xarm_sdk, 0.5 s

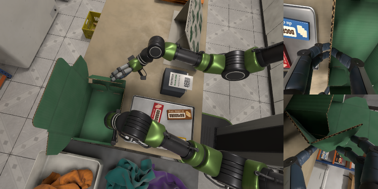R 753 -74 91, 67 71 -21, -3 31 95, 59, tips 0 -40 144, 12 54 147, -12 19 143. L 684 107 60, 8 -15 -98, 100 6 7, 0, tips 0 6 143, 12 -8 145, -12 -7 146. Base. Camera 590 201 727, 3 -34 -94, -97 -24 5
right.set_servo_cartesian([753.1, -74.3, 91.4, 102.3, 13.4, 139.3])
right.set_gripper_position(395)
right.move_thumb(0.0, -39.5, 144.4)
right.move_index(11.5, 53.5, 146.5)
right.move_middle(-11.5, 18.8, 143.4)
left.set_servo_cartesian([684.5, 107.1, 60.2, 175.7, 9.1, 92.9])
left.set_gripper_position(0)
left.move_thumb(0.0, 6.0, 143.3)
left.move_index(11.5, -7.8, 145.2)
left.move_middle(-11.5, -7.2, 145.8)
base.move(0.0, 0.0, 0.0)

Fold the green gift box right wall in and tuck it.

right.set_servo_cartesian([752.7, -54.4, 97.5, 113.9, 19.9, 147.4])
right.set_gripper_position(103)
right.move_thumb(0.0, -15.0, 139.2)
right.move_index(11.5, 16.5, 141.5)
right.move_middle(-11.5, 18.3, 143.1)
left.set_servo_cartesian([682.6, 107.2, 49.1, 176.3, 9.0, 93.0])
left.move_thumb(0.0, -15.4, 131.1)
left.move_index(11.5, 10.3, 136.5)
left.move_middle(-11.5, 11.3, 136.4)
base.move(-0.1, 0.0, 0.0)
